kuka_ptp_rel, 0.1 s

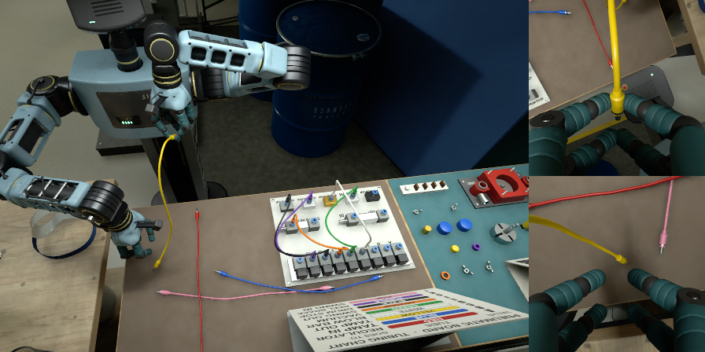R joints 89 18 -79 85 89 -96 77, 489 -10 1008, 2 8 -100, 98 -18 0, 19, tips 18 -17 131, 19 17 131, -19 17 131, -19 -17 131. L joints 132 46 -77 122 -49 103 -30, 290 117 1209, 14 -7 -99, -43 -90 0, 6, tips 19 12 130, 19 -11 131, -19 -6 130, -19 5 130. Torso joints 685. Base. Camera 853 233 1786, -56 11 -82, 16 99 3

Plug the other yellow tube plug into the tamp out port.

R: PTP_REL {A1 0.01, A2 -0.08, A3 -0.13, A4 -0.10, A5 -0.13, A6 -0.04, A7 -0.79}
L: GRIP(0.3)
